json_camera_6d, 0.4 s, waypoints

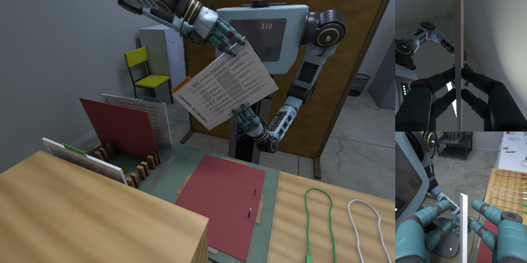R 111 -255 555, 84 46 30, -7 63 -77, 30, tips 19 -23 130, 19 23 131, -19 23 131, -19 -23 131. L 152 -83 691, -64 -63 -44, -8 63 -78, 0, tips 19 5 130, 19 -11 131, -19 -11 131, -19 6 130. Base. Camera 519, -5 -82 -57
{"right": {"position": [0.111, -0.255, 0.555], "rotation": [0.542, -0.627, -0.559, -0.069, 0.630, -0.774], "gripper": 0.030, "thumb": [0.019, -0.023, 0.130], "index": [0.019, 0.023, 0.131], "middle": [-0.019, 0.023, 0.131], "ring": [-0.019, -0.023, 0.131]}, "left": {"position": [0.152, -0.083, 0.691], "rotation": [-0.765, 0.462, 0.448, -0.075, 0.627, -0.775], "gripper": 0.000, "thumb": [0.019, 0.005, 0.130], "index": [0.019, -0.011, 0.131], "middle": [-0.019, -0.011, 0.131], "ring": [-0.019, 0.006, 0.130]}, "base": [0.000, 0.000, 0.000]}

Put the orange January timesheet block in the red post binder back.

{"right": {"position": [0.028, -0.272, 0.557], "rotation": [0.495, -0.551, -0.672, -0.242, 0.655, -0.716], "gripper": 0.031, "thumb": [0.019, -0.024, 0.130], "index": [0.019, 0.023, 0.131], "middle": [-0.019, 0.023, 0.131], "ring": [-0.019, -0.024, 0.131]}, "left": {"position": [0.164, -0.088, 0.681], "rotation": [-0.726, 0.579, 0.372, -0.111, 0.436, -0.893], "gripper": 0.000, "thumb": [0.019, -0.023, 0.112], "index": [0.019, 0.030, 0.099], "middle": [-0.019, 0.030, 0.099], "ring": [-0.019, -0.030, 0.100]}, "base": [0.000, 0.001, 0.000]}
